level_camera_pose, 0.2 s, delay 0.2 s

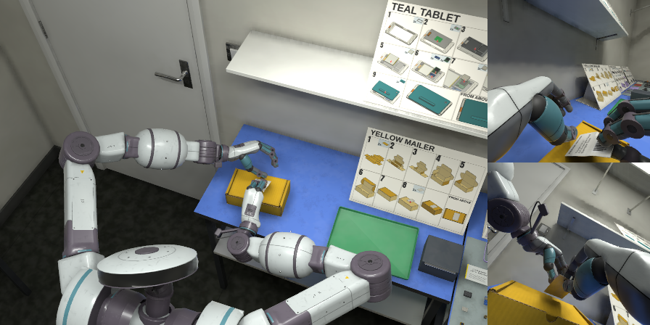R -39 1555 1087, 26 46 85, 22 -89 41, 0, tips 22 49 152, 30 65 153, 6 64 154. L -2 1565 1178, 65 71 -28, -70 41 -59, 34, tips 21 -30 153, 30 -85 154, 6 -85 155. Base. Camera 2487, -5 79 61, 100 6 0
R490889522526546585522411541000t500500500i500500500m500500500 L500891545565571472430541441034t500500500i500500500m500500500 B500500500

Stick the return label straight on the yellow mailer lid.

R492890527526545585522411541000t500503499i499498500m500498499 L500891545565571472430540441034
